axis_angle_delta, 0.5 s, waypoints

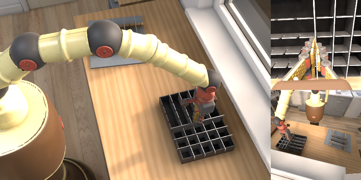R 744 -232 83, 0 1 -100, -12 -99 -1, 1. Base. Camera 274 -799 1284, 19 55 -81, 93 -37 -3

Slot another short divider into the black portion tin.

position: 0.0 0.1 -1.0; rotation: -0.94 0.33 0.05 0.6; gripper: 0.4
base: 0.0 0.0 0.0
